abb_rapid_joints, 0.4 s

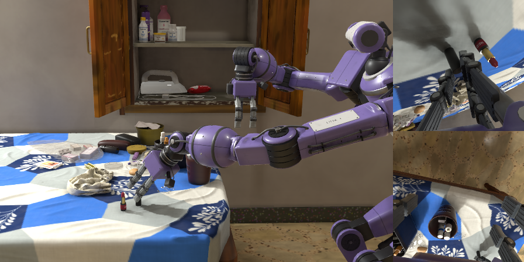R joints 79 85 -17 119 -85 109 -126, 534 -275 817, 0 0 -100, 0 100 0, 128. L joints 109 27 -62 48 53 -45 2, 910 -86 634, 60 -28 -75, 65 71 26, 17. Torso joints 192. Camera 781 1307 1201, -5 -97 -25, -100 5 1
T_ROB_R: MoveAbsJ [79.1,85.0,-17.1,118.9,-84.8,109.2,-126.4], vmax, fine, tool0;
T_ROB_R: g_MoveTo 127.9;
T_ROB_L: MoveAbsJ [109.0,27.4,-62.4,47.6,53.0,-44.7,2.0], vmax, fine, tool0;
T_ROB_L: g_MoveTo 16.6;
Set_torso [191.7];

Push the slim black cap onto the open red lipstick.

T_ROB_R: MoveAbsJ [79.1,85.1,-17.1,119.0,-84.8,109.2,-126.3], vmax, fine, tool0;
T_ROB_L: MoveAbsJ [109.4,28.1,-62.2,48.8,53.0,-45.8,2.4], vmax, fine, tool0;
T_ROB_L: g_MoveTo 0.0;
